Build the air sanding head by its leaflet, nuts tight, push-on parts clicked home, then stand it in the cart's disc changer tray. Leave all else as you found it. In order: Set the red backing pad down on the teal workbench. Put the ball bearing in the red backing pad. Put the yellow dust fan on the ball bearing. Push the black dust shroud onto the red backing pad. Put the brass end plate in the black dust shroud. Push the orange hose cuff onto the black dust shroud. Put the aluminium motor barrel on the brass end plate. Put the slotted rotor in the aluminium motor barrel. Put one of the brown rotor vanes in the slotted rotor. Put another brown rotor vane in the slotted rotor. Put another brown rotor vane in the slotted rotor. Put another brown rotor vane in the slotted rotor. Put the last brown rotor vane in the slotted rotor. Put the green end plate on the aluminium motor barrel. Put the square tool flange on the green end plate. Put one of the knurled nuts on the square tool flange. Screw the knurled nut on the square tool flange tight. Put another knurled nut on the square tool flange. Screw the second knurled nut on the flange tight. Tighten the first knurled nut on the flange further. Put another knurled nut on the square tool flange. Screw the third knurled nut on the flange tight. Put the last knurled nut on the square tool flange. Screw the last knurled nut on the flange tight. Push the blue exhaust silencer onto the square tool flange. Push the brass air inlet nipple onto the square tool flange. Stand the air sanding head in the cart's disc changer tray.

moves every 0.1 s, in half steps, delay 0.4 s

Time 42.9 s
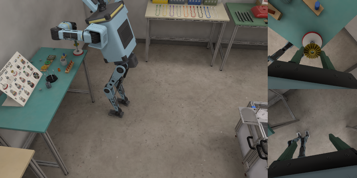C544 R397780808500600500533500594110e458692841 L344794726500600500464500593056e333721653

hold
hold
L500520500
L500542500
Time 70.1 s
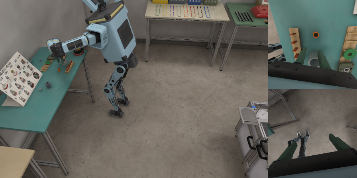C544 R397780808500600500533500594110e458692841 L317804654500600501409500541038e353724591

L498500499500502500500
hold
hold
L500504500
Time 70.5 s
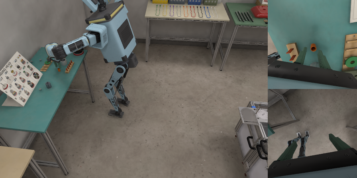C544 R397780808500600500533500594110e458692841 L314808646500600500413500549038e355725588

L496518502499498502500e493500508
L494534503e487504515
L495538501
L500536500
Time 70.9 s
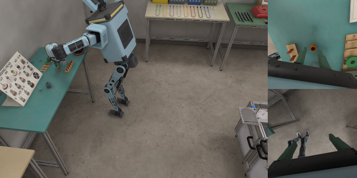C544 R397780808500600500533500594110e458692841 L314808646500600500413500549038e355725588

L500520500
hold
hold
L500498500500500500462
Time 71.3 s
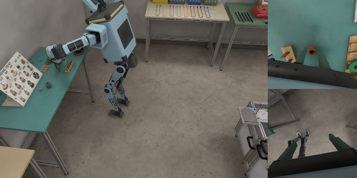C544 R397780808500600500533500594110e458692841 L313815647500600500412500548038e353727591

hold
hold
hold
hold
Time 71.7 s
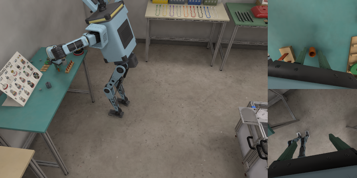C544 R397780808500600500533500594110e458692841 L313816647500600500412500548036e353727591

hold
L502480504
L506460510500502500500
L514448528500508500500
L525446549500512500500
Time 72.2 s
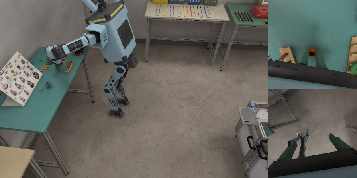C544 R397780808500600500533500594110e458692841 L313816647500600500412500548021e353727591

L535448568500516500500
L542452577499520497500e471478539
L543460582499522497500e466478547
L544464585500520500500e466482552
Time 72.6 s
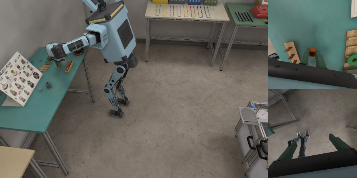C544 R397780807500600500533500594110e458692841 L316806653499600500415499553021e353724591

L547470584500520500500e466486556
L546468586500522500500e465484565
L546468586501522498500e468482569
L546468586501520498500e470482573
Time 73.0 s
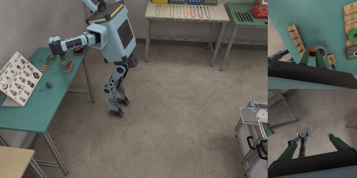C544 R397780808500600500533500594110e458692841 L325797670500600500424500565021e346720600

L546470586500522500500e473484579
L546472586500522500500e477484581
L546474588502522501500e482484589
L547482587501522498500e485490591
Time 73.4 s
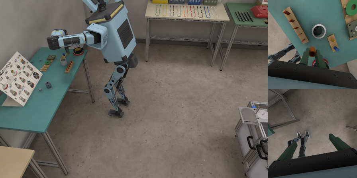C544 R397780808500600500533500594110e458692841 L335790689500600500435500576021e339716615

L548486589501522498500e491490594
L546494588500522500500
L542496584502520501500
L541500574500518500500
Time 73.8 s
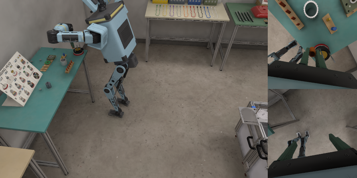C544 R397780808500600500533500594110e458692841 L344784708500600500449500586021e334713634

L531506555500514500500
L520510537502510501500
L508508518
hold
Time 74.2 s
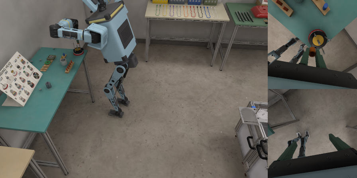C544 R397780808500600500533500594110e458692841 L353784726500600499462501593021e334713654

L500502500501500498500
hold
L500500500
L500502500
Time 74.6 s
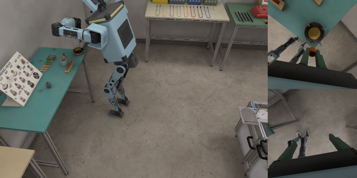C544 R397780808500600500533500594110e458692841 L356785731499600500466500594021e335714659

L500516500
L502536501
L502550501
L502556501
L500552500
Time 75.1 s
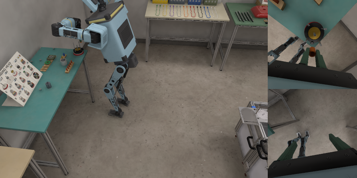C544 R397780808500600500533500594110e458692841 L356786731500600500466500594021e335715659

L500540500
L500522500
hold
hold
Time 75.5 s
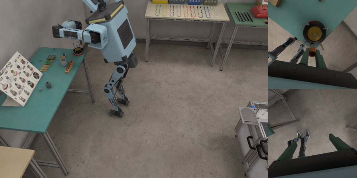C544 R397780808500600500533500594110e458692841 L356797731500600500466500594021e335722661

hold
L500502500
L500506500
L499510502
